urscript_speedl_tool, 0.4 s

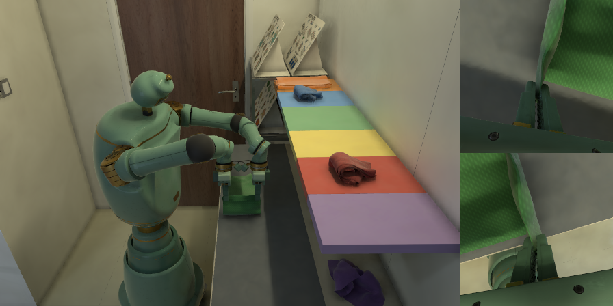R -42 825 1110, 3 98 -20, -2 -20 -98, 5. L 84 824 1109, -4 98 -20, 1 20 98, 5. Base. Camera 1767, -2 49 87, 100 3 0

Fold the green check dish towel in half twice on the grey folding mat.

speedl(in_tool([0.000, 0.000, 0.000, 0.00, 0.00, 0.00]), a=5) # right
rq_move(246) # right
speedl(in_tool([0.000, -0.001, -0.001, 0.00, 0.00, 0.00]), a=5) # left
rq_move(244) # left
set_base([-0.046, 0.206, -0.004])
